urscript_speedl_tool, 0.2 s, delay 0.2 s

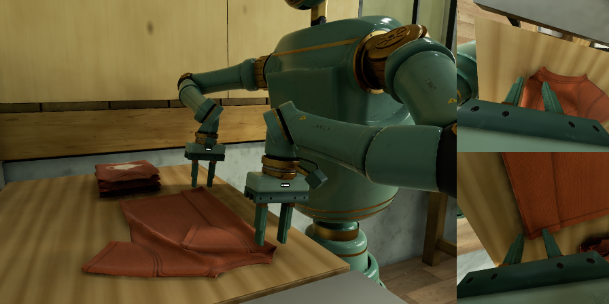R -82 280 936, -12 99 -5, -91 -13 -38, 38. L 78 276 567, -11 99 -6, -92 -12 -38, 38. Base. Camera 1111, 0 19 98, 100 1 0

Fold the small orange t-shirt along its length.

speedl(in_tool([0.001, -0.006, -0.023, 0.06, 0.00, 0.00]), a=5) # right
rq_move(168) # right
speedl(in_tool([0.001, -0.006, -0.024, 0.08, -0.01, 0.00]), a=5) # left
rq_move(166) # left
set_base([0.000, 0.000, 0.00])
